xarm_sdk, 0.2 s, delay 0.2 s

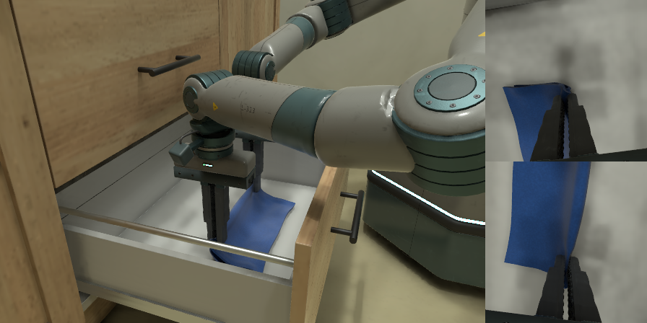R 518 245 155, -1 0 -100, 100 0 -1, 6. L 517 447 153, 0 0 -100, 100 0 0, 7. Camera 279 958 558, 32 -85 -42, -94 -35 0
right.set_servo_cartesian([517.9, 244.8, 154.6, -179.5, 0.0, 90.0])
right.set_gripper_position(39)
left.set_servo_cartesian([517.4, 446.9, 152.8, -179.7, 0.1, 89.9])
left.set_gripper_position(44)

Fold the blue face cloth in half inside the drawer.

right.set_servo_cartesian([533.2, 244.8, 137.3, -180.0, 0.1, 90.0])
right.set_gripper_position(0)
left.set_servo_cartesian([533.0, 448.3, 136.6, -180.0, -0.1, 89.9])
left.set_gripper_position(34)
